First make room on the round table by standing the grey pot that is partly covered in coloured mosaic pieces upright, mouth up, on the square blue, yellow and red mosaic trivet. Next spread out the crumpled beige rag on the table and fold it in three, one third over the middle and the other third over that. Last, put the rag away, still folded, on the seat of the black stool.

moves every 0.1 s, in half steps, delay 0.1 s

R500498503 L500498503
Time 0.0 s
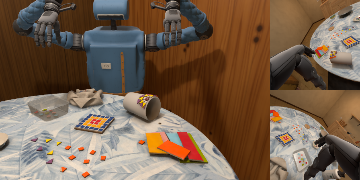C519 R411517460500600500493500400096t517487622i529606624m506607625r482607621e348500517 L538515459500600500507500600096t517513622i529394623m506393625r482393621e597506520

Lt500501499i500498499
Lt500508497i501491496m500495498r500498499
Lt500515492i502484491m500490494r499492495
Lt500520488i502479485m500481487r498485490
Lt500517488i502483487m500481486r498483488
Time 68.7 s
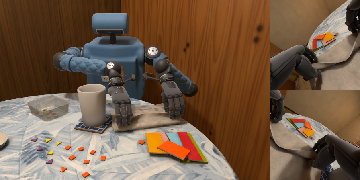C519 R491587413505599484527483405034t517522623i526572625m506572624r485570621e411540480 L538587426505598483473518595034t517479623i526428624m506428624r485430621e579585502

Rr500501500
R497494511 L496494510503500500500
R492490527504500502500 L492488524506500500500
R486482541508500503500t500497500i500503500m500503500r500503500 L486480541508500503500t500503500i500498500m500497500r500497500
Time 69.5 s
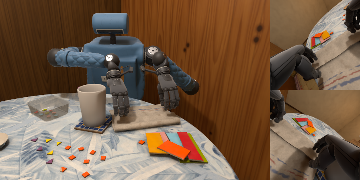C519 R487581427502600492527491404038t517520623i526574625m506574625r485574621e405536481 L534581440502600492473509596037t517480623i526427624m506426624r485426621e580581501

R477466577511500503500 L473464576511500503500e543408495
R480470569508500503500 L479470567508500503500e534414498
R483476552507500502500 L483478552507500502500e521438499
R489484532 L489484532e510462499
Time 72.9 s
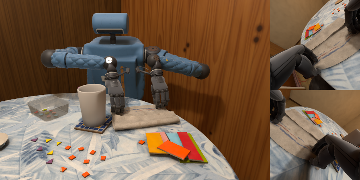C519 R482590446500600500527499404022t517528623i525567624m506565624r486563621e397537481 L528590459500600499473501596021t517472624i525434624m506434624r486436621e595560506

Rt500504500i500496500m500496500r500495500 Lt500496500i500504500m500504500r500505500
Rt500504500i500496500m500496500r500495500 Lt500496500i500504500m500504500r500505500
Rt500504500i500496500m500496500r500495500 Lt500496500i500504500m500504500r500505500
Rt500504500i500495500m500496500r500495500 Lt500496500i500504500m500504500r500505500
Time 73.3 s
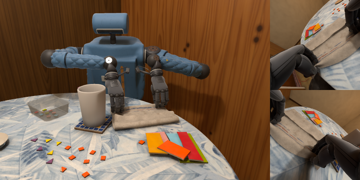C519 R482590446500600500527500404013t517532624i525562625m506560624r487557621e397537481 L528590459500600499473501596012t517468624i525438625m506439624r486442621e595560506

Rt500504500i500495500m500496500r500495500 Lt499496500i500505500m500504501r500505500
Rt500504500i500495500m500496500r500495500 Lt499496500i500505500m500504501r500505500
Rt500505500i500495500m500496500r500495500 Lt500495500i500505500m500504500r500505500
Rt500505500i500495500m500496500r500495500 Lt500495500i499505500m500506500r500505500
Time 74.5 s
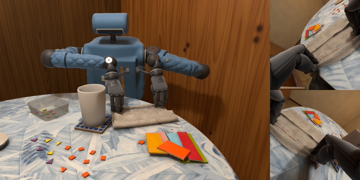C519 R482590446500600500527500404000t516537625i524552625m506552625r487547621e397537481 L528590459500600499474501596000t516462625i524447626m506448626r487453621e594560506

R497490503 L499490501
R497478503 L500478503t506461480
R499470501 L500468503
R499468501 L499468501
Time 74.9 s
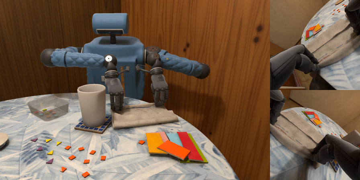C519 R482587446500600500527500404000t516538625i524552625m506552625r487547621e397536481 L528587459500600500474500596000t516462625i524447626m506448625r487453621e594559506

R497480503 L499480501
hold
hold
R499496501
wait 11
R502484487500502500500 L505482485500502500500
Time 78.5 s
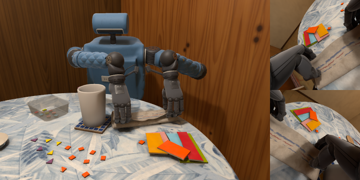C519 R490584416495598520524521405033t517523624i526572624m506572625r485571621e429537484 L536584427495598520477480595033t517478623i526428625m506428624r485429621e585557495

R505444482483500497500t500496500r500502500 L506464466483500494500
R496424507486500497500m500501500 L503458483485500495500
R489406532489500497500 L499454501489500497500
R485398542490500496500 L497452508490500498500
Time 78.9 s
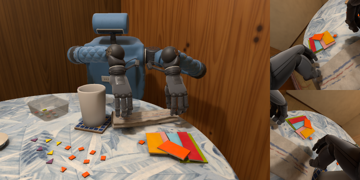C519 R491573411497600509524509403031t517523623i526571624m506571625r485571621e429532485 L538578420498600508476491597032t517478623i526429624m506428624r485429621e584554494

R486398544492500497500 L497454508490502498500t500504500i500496500m500496500r500496500
R481404543493502498500 L498460507492508497500t500509500i501490500m500491500r499490500
R474414545496504498500e464444512 L498466510493516498500t500509500
R462440539501506499500 L497480511494524500500m500494500e517494515
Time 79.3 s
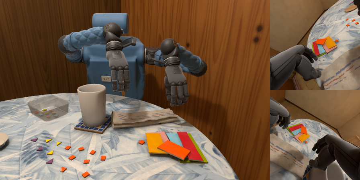C519 R488551420500600501524501403032t517522623i526571624m506571625r485571621e417519485 L538568421500600501479499598040t517481623i526425625m506425624r485425621e585552494

R455466532504506499500 L500492511496532501500
R453478529506506500500 L500498511497536503500
R454480527504506502500 L498502513499538501500
R457478527504508502500 L498500513499538501500
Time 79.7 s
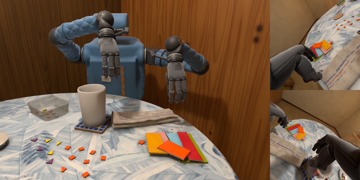C519 R479542427500600503519503402032t517522623i526571624m506571625r485571621e407512487 L538566423499600498502502600051t517487623i527419624m506419624r484419621e590551499

R456478529506508500500 L500498511499536501500
R456480529506506500500 L500498511499536501500
R454480527504506502500 L500498511499538501500
R454478527504508502500 L501500513499536501500
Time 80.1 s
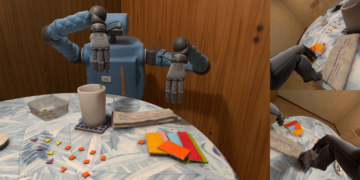C519 R470538433500600506514506401032t517522623i526571624m506571625r485571621e398509489 L538567425498600498530503595052t517487623i527419624m506419624r484419621e593552503

R454478527506508500500 L500500511497536500500
R454478527506508500500 L500498511497538500500
R456480529506506500500 L498500513499536501500
R456480529504506502500 L498500513497536503500
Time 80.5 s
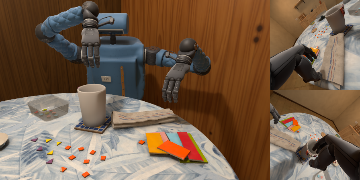C519 R460534438500600509508509401032t517522623i526571624m506571625r485571621e389506491 L538567427496600497556505583052t517487623i527419624m506419624r484419621e595554505

R454480527504508502500 L500500511499536501500
R454478527504508502500 L500500511499538501500
R456478529506506500500 L500498511497538500500
R456478529506506500500 L500498511497536500500e489498486
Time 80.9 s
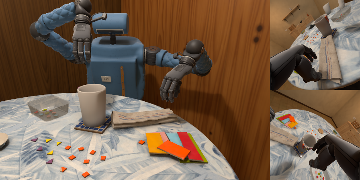C519 R450530444500599512502512401032t517522623i526571624m506571625r485571621e382505495 L538568429494600497577507563052t517487623i527419624m506419624r484419621e594555505

R456480526503508500500 L498498513499536501500
R456480526503508500500 L498500513499536501500
R456480526506506500500 L498500510499536501500
R466484522504506502500 L500498508499528499500
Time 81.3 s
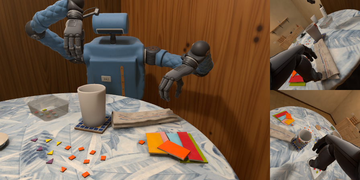C519 R441526450501599515497515401032t517522623i526571624m506571625r485571621e374503499 L538569432492600497592509539052t517487623i527419624m506419624r484419621e593555503

R474488516 L498498507499520499500
R487492510503502500500 L500498506500510500500
hold
R500498503500500500500 L499496501500500500500
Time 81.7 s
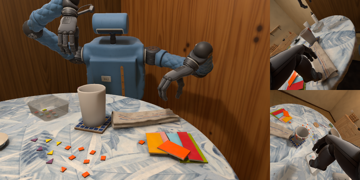C519 R435524453501598517493517402032t517522623i526571624m506571625r485571621e371503501 L538569433491600498597509524052t517487623i527419624m506419624r484419621e591556500

hold
hold
L500514503
L500532503
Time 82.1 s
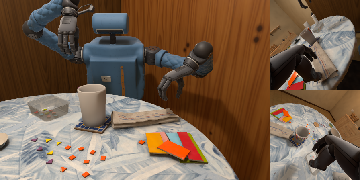C519 R435524453501598517493517402032t517522623i526571624m506571625r485571621e371503501 L538569433491600498597509524052t517487623i527419624m506419624r484419621e590556500

L503548503500502500500
L506556503
L503548503
L500536503
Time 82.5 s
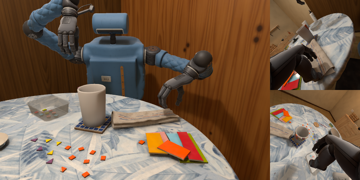C519 R435524453501598517493517402032t517522623i526571624m506571625r485571621e371503501 L539579433491600498597509523052t517487623i527419624m506419624r484419621e592560503

L499528501
L499526501
L500524503
L500520503
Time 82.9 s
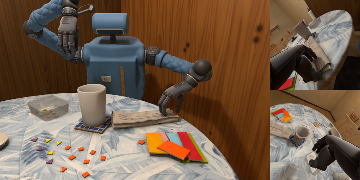C519 R435524453501598517493517402032t517522623i526571624m506571625r485571621e371503501 L539587433491600498597509523052t517487623i527419624m506419624r484419621e592563504

L499510501
hold
hold
Lt500496500i500503500m500502500r500503500
Lt500494500i500505500m500504500r500505500
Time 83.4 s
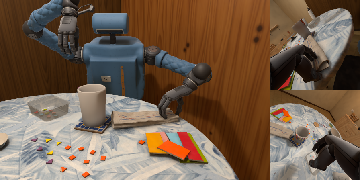C519 R435524453501598517493517402032t517522623i526571624m506571625r485571621e371503501 L539590433491600498597509523052t517487623i527419624m506419624r484419621e592564505

hold
L500502503t500496500i500505500m500504500r500505500
Lt500497500i500505500m500504500r500505500
Lt500497500m500504500r500505500
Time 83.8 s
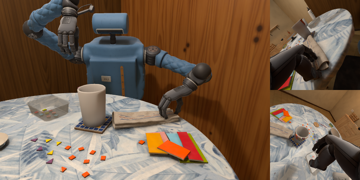C519 R435524453501598517493518402032t517522623i526571624m506571625r485571621e371503501 L539590433491600498597510523042t517481623i526423625m506423624r485424621e592564505

Li500505500m500504500r500506500
Lt500497500i500505500m500504500r501506500
Lr501506500
Lt500497500i500505500m500504501r501506500
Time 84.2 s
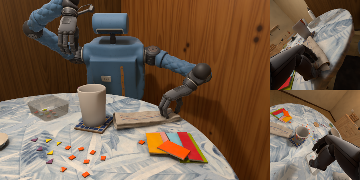C519 R435524453501598517493517402032t517522623i526571624m506571625r485571621e371503501 L539590433491600497597510523034t517478623i526427625m506427624r485430621e592564505

Lt500497500i500505500r501506499
Lt500497500i500505500m500504500r501506499
Lt500497500i500505500m500505500r501506499
Lt500497500i499506500r500505500
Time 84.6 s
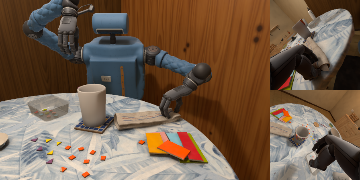C519 R435524453501598517493517402032t517522623i526571624m506571625r485571621e371503501 L539589433490600497597510523027t517475623i525431625m506431624r486437621e592564505

Lt499496501i499506500m500504501r500505500
Lt499496500i499506499m500504500r500505500
Lt500495500i499507499m500505500r500505500
Lt500494500m500505500r500505500
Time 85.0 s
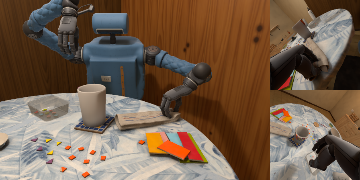C519 R435524453501598517493517402032t517522623i526571624m506571625r485571621e371503501 L539589433490600497597510523018t517472624i525437625m506437624r486442621e592564505

Li500505500m500504500r501506500
Lt500494500i500505500m500505500r501506500
Lt500493499i499505500m500505500r501506499
Lt500492499i499507499m500505500r500505499
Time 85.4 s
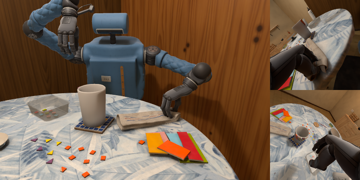C519 R435524453501598517493517402032t517522623i526571624m506571625r485571621e371503501 L539589433491600497597510523011t517468624i525441625m506441625r487448622e592564505

Lt500497499i500502499m500506500
Lt501490497i499507498m500503499r500500499
Lt503476492i499514495m500507497
Lt504465485i498520492m500510495r500499500
Lt505463482i498521490m500511494
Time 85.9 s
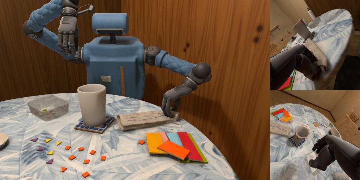C519 R435524453501598517493517402032t517522623i526571624m506571625r485571621e371503501 L539589433491600497597510523005t517465624i524444625m506443625r487450620e592564505

Li498521490r500501500
Lr500501500
Lm500511495
hold
L500502503
L500486503e497488491
L500468503
L497448503
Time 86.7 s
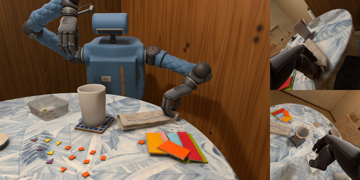C519 R435524453501598517493518402032t517522623i526571624m506571625r485571621e371503501 L539588433491600498597509523003t517463624i524444625m506443625r487450621e592563505

L493432501
L490416501
L486404500
L486396500
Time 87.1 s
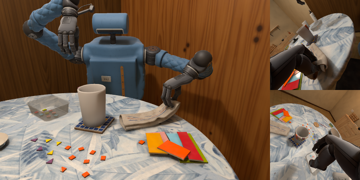C519 R435524453501598517493517402032t517522623i526571624m506571625r485571621e371503501 L538574432491600498597509523003t517463624i524444625m506443625r487450621e591558501

L487394501500496500500
L497400508501486499500
L508412514501478499500e500456497
L517436517501470499500
